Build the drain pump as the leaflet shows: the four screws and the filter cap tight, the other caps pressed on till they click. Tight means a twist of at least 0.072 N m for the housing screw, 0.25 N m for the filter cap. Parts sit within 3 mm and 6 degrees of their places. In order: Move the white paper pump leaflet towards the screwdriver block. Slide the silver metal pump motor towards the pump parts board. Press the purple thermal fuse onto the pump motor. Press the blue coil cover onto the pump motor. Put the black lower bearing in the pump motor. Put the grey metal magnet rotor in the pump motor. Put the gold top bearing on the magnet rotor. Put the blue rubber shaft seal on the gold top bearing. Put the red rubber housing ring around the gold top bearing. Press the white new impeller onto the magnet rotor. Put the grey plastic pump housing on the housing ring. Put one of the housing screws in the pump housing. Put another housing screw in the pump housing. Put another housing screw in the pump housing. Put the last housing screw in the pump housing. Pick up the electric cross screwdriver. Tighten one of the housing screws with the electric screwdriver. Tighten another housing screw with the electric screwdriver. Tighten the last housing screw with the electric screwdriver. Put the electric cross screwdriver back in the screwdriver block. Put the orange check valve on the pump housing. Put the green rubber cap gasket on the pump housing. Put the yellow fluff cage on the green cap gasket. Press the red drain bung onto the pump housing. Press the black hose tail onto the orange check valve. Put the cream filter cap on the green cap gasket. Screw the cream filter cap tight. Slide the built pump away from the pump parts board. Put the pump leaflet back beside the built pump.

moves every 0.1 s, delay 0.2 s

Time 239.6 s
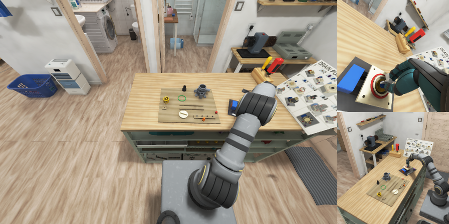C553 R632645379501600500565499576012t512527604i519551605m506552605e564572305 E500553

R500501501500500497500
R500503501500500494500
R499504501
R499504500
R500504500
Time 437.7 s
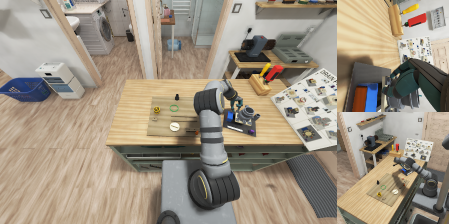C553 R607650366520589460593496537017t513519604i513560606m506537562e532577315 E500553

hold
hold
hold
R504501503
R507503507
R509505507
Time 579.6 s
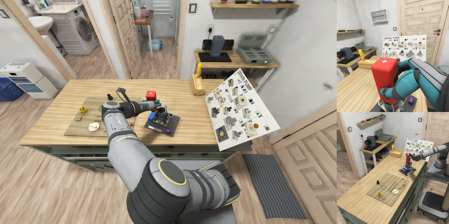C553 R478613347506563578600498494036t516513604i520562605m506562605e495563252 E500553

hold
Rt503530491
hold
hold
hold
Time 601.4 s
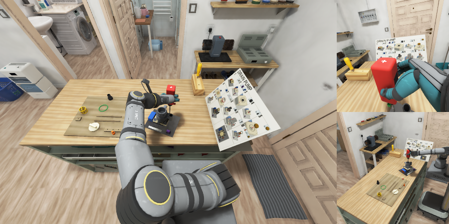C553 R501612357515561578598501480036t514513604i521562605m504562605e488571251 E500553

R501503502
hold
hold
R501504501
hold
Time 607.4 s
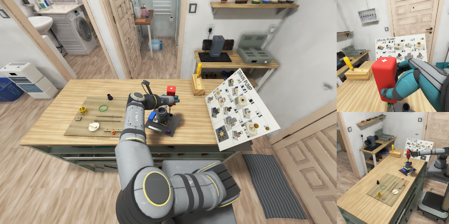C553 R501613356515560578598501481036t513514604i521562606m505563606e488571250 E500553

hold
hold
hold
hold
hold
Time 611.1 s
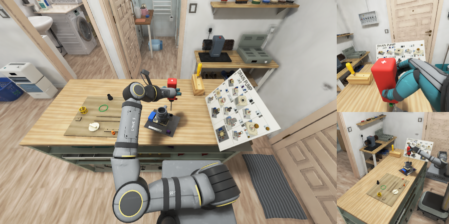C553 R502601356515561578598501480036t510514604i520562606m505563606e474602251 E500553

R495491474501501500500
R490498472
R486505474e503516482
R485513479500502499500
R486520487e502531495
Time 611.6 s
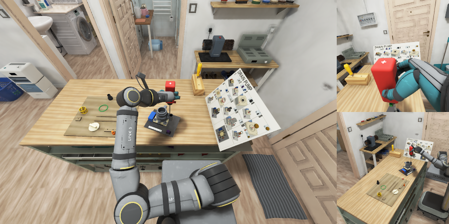C553 R499598346516560578598501480036t510514604i520562606m505563606e474608247 E500553

R489522494e501528501
R493520498e501521502
R497516499e502515499
R500512500e502513499
R501509500e501509502
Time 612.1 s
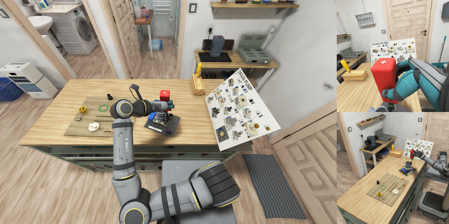C553 R494606341518560578598500478036t510514604i520562606m505563606e475619244 E500553

hold
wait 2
R501499501
R500499501
R500500501
hold
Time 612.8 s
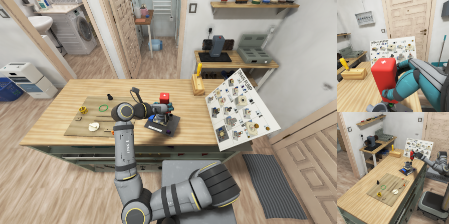C553 R494610341518560578598500478036t510514604i520562606m505563606e476623244 E500553

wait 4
R502500501
hold
hold
hold
R501500500
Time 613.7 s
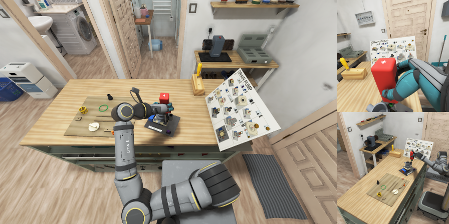C553 R494610341518560578598500478036t510514604i520562606m505563606e476623244 E500553

hold
R501501500
R501501500
R501501500
R501502500
R501502500e501505500
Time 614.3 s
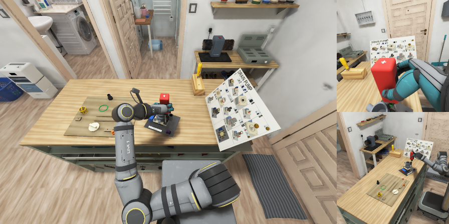C553 R494611341518560578598500478036t510514604i520562606m505563606e476623244 E500553

R501502499e501508502
R502501499t503531491m500485495
R502502499
Re501506501
R501502500
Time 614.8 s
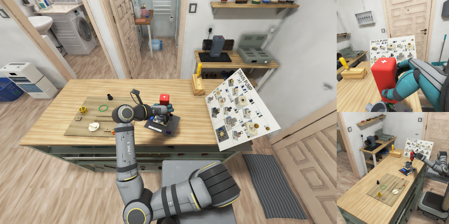C553 R494612341517560578598500478036t511514604i521562606m505563606e476625244 E500553

hold
R502502501
hold
hold
hold
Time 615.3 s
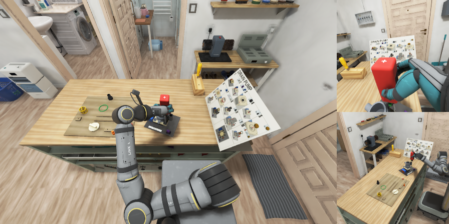C553 R494612340517560578598500478036t511514604i521562606m505563606e476627244 E500553

hold
hold
hold
hold
hold
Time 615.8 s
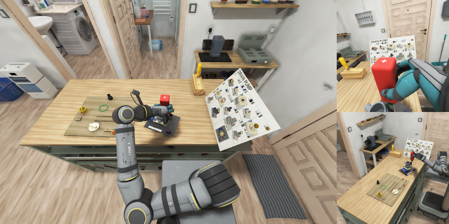C553 R494612340517560578598500478036t512514604i521562606m505563606e476627244 E500553

hold
hold
hold
R501502501
hold
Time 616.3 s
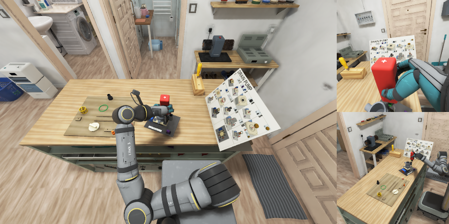C553 R494612340517560578598500478036t512514604i521562606m505563606e476627244 E500553

Rt501531491i498485496
hold
hold
hold
R502502501
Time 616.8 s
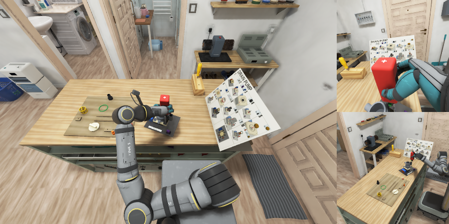C553 R494612340517560578598500478036t511514604i521562605m505563606e476627244 E500553

hold
hold
R501502501
hold
hold
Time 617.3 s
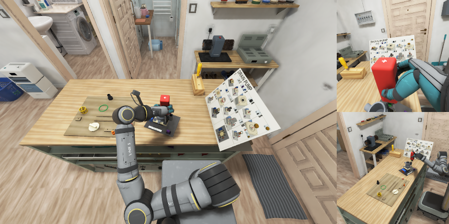C553 R494612340517560578598500478036t511514604i521562605m505563606e476627244 E500553

R501502502
hold
hold
R502503502
hold
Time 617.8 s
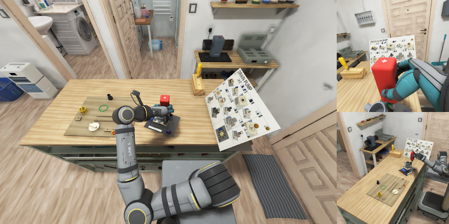C553 R494612340517560578598500478036t511514604i521562605m505563606e476627244 E500553

hold
R501503501
Rt500531491m500485496
R501503501
hold
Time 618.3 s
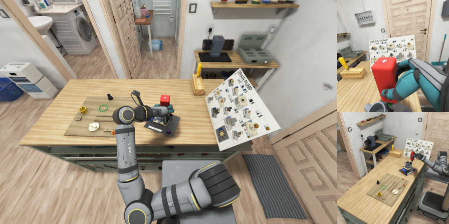C553 R494612340517560578598500478036t512514604i521562605m505563605e476627244 E500553

hold
R501503502
hold
hold
R501503501
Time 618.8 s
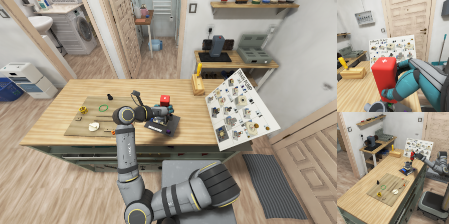C553 R494613340517560578598500478036t512514604i521562605m506563606e477627244 E500553

hold
hold
R502503502
hold
hold
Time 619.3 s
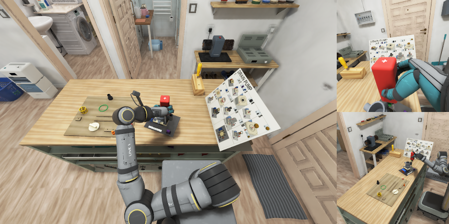C553 R494613340517560578598500478036t512514604i521562605m506563606e477627244 E500553

R501503503
hold
hold
R501503502
R501504502
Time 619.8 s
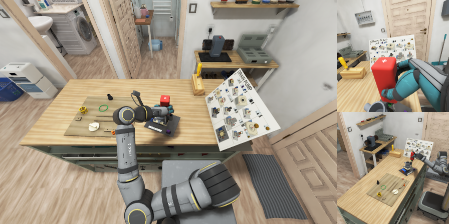C553 R494613340517560578598500478036t512514604i521562605m506563606e477627244 E500553

hold
hold
R501504502
hold
Rt499530490i498486496
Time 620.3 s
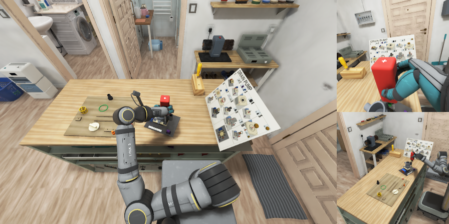C553 R494613340517559579598500478036t512514604i521562605m506563606e477627244 E500553

hold
hold
hold
Rt502529492
Rt504529492m498482493
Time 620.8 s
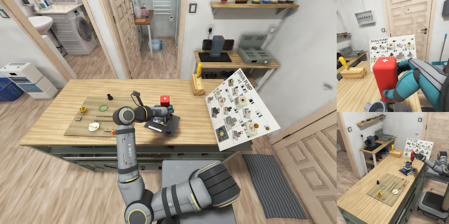C553 R494613340517559579598500479037t509515603i522562605m506565607e477627244 E500553

hold
Rm499484495
hold
hold
hold
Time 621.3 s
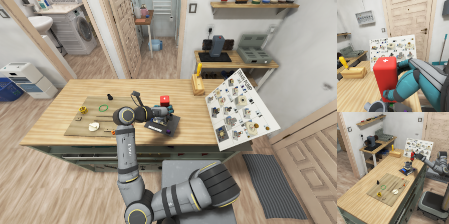C553 R494613340517559579598500479036t509514603i522562605m506564606e477627244 E500553

hold
hold
Rt506529492i497485496m498482493
hold
hold
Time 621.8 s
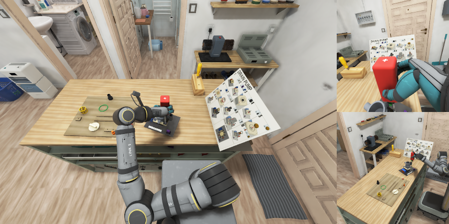C553 R494613340517560579598500479037t510514603i522562605m506564606e477627244 E500553

hold
Rt503530492i497485497m499484495
hold
Rt502531491i497486497m500485495
hold
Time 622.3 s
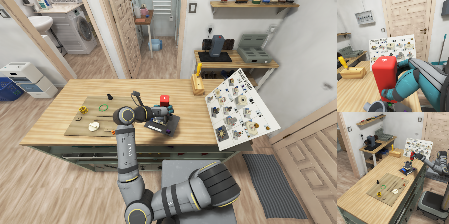C553 R494613340517560578598500478037t511513604i521562605m505563605e477628244 E500553

hold
hold
Rt501530491i498485496
hold
hold
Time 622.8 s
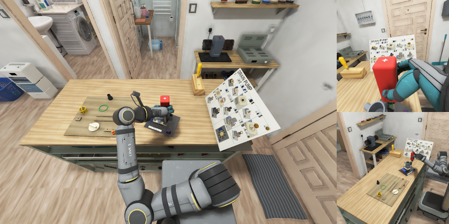C553 R494613340517559579598500479037t509514604i521562605m507564606e477628244 E500553

hold
hold
hold
hold
hold
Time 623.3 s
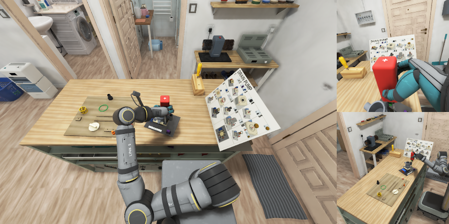C553 R494613340517560579598500479037t510514604i521562605m507564606e477627244 E500553

hold
hold
hold
R501498503
R501492504t501530492
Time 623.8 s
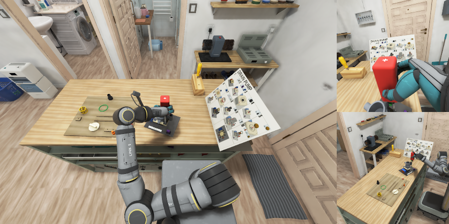C553 R494613340517560579598500479037t510514604i521562605m507564606e477627244 E500553

R501486505500501500500e496482502
R501480505e495474501
R503475501e496474500
R505473498t508530492i498487497
R507475496
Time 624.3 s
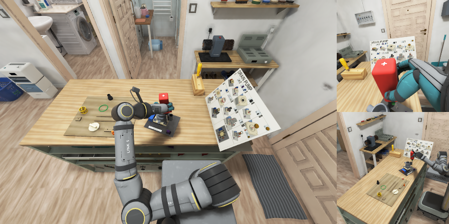C553 R494610341517560578598501478036t504514603i521561605m506564606e476622244 E500553

R507480496t510530492
R505487497
hold
hold
hold
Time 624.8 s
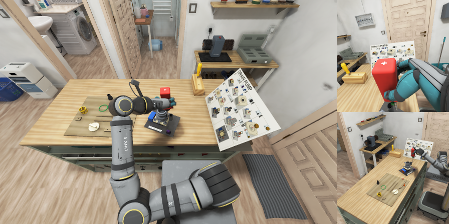C553 R496600340518560578598500478036t505514604i521561605m506564606e475616244 E500553

R507497507
R513495515
R520493526500500501500t509531491m498484495
R524493533500499501500
R528495538
R531498541500499501500
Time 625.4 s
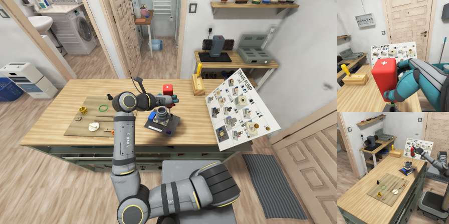C553 R499598344518560578597500478036t506514604i521561605m506564606e474614247 E500553

R532499544
R532499545501499501500
R531500545501498501500
R531501544m500485496
R531502543500498501500
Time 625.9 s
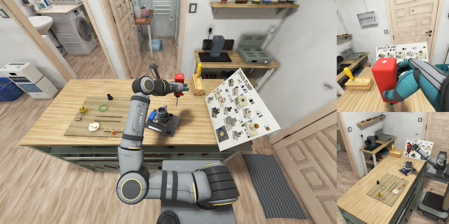C553 R512597362516560578598502479037t508513604i520561605m505563606e473607261 E500553

R531502542e509491538
R532501542501499501500
R532501543501499501500
R533502544t505531491
R532502543500498502500
